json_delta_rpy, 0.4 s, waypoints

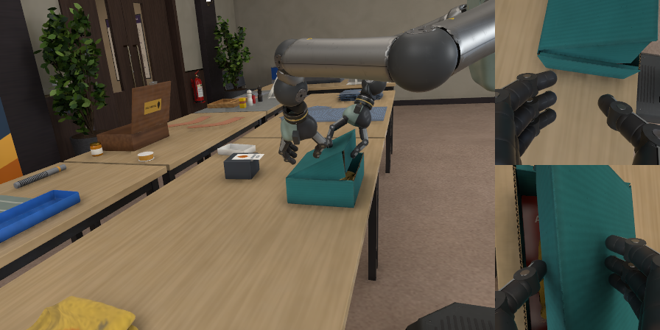R 478 -9 147, 39 43 -81, 91 -1 42, 60, tips 0 -42 145, 23 37 147, 0 36 147, -23 41 147. L 545 215 193, 4 -57 -82, -100 -7 0, 43, tips 0 31 145, 23 -30 147, 0 -30 147, -23 -30 146. Base. Camera 297 1179 480, 38 -88 -30, -92 -37 -9

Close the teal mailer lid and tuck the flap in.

{"right": {"position": {"x": -0.9, "y": 0.3, "z": -8.5}, "rotation": {"roll": 0.0, "pitch": -2.7, "yaw": 0.1}, "thumb": {"thumb_x": 0.0, "thumb_y": 1.6, "thumb_z": 0.0}, "index": {"index_x": 0.0, "index_y": -0.2, "index_z": 0.0}, "middle": {"middle_x": 0.0, "middle_y": 0.6, "middle_z": 0.0}, "ring": {"ring_x": 0.0, "ring_y": -3.9, "ring_z": 0.0}}, "left": {"position": {"x": -0.1, "y": 0.9, "z": 0.1}, "thumb": {"thumb_x": 0.0, "thumb_y": 0.8, "thumb_z": -0.2}, "index": {"index_x": 0.0, "index_y": -0.3, "index_z": 0.1}, "middle": {"middle_x": 0.0, "middle_y": -0.6, "middle_z": -0.3}, "ring": {"ring_x": 0.0, "ring_y": -1.3, "ring_z": -0.1}}}
